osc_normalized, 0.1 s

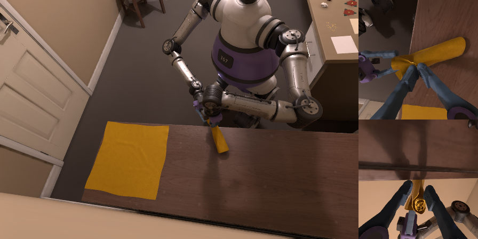R 467 207 809, 36 93 -4, -93 36 10, 24. L 492 270 892, 0 0 -100, 31 95 0, 0. Camera 754 577 1688, -17 -47 -87, -79 59 -17

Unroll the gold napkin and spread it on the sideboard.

[0.001, 0.004, 0.008, 0.000, 0.000, 0.000, 0.80, 0.000, 0.000, 0.000, 0.000, 0.000, 0.000, 1.00]
